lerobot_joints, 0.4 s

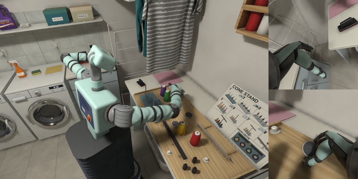R joints 75 35 -65 62 63 -55 94, 707 -107 20, 13 40 -91, 95 -32 -1, 43, tips 13 1 100, 12 76 100, 5 36 62. L joints 99 126 -96 134 87 -65 77, 382 442 159, 0 0 -100, -94 -34 0, 81, tips 13 10 103, 18 -89 104, 3 -90 105. Torso joints 231. Base. Camera -172 -702 861, 45 66 -60, 80 -60 -6
{"right_j1.pos": 75.4, "right_j2.pos": 35.2, "right_j3.pos": -65.2, "right_j4.pos": 61.8, "right_j5.pos": 63.5, "right_j6.pos": -55.2, "right_j7.pos": 94.0, "right_grip.pos": 54, "right_thumb_x.pos": 13.2, "right_thumb_y.pos": 0.5, "right_thumb_z.pos": 100.1, "right_index_x.pos": 12.5, "right_index_y.pos": 76.2, "right_index_z.pos": 100.2, "right_middle_x.pos": 4.9, "right_middle_y.pos": 36.2, "right_middle_z.pos": 62.4, "left_j1.pos": 98.7, "left_j2.pos": 125.5, "left_j3.pos": -96.0, "left_j4.pos": 134.2, "left_j5.pos": 87.4, "left_j6.pos": -65.3, "left_j7.pos": 77.2, "left_grip.pos": 100, "left_thumb_x.pos": 12.7, "left_thumb_y.pos": 10.4, "left_thumb_z.pos": 103.3, "left_index_x.pos": 17.8, "left_index_y.pos": -89.0, "left_index_z.pos": 104.3, "left_middle_x.pos": 3.4, "left_middle_y.pos": -89.5, "left_middle_z.pos": 105.2, "t1.pos": 230.8, "forward.pos": 0.0, "left.pos": 0.0, "turn_left.pos": 0.0}

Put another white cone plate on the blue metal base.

{"right_j1.pos": 75.7, "right_j2.pos": 35.0, "right_j3.pos": -66.7, "right_j4.pos": 61.2, "right_j5.pos": 62.8, "right_j6.pos": -53.6, "right_j7.pos": 94.5, "right_grip.pos": 39, "right_thumb_x.pos": 12.5, "right_thumb_y.pos": 9.3, "right_thumb_z.pos": 91.1, "right_index_x.pos": 12.5, "right_index_y.pos": 68.6, "right_index_z.pos": 91.3, "right_middle_x.pos": 4.9, "right_middle_y.pos": 36.2, "right_middle_z.pos": 62.4, "left_j1.pos": 98.8, "left_j2.pos": 125.7, "left_j3.pos": -95.7, "left_j4.pos": 134.3, "left_j5.pos": 87.7, "left_j6.pos": -65.5, "left_j7.pos": 77.1, "left_grip.pos": 100, "left_thumb_x.pos": 12.7, "left_thumb_y.pos": 10.3, "left_thumb_z.pos": 103.3, "left_index_x.pos": 17.8, "left_index_y.pos": -89.0, "left_index_z.pos": 104.3, "left_middle_x.pos": 3.4, "left_middle_y.pos": -89.5, "left_middle_z.pos": 105.3, "t1.pos": 229.8, "forward.pos": 0.0, "left.pos": 0.0, "turn_left.pos": 0.0}
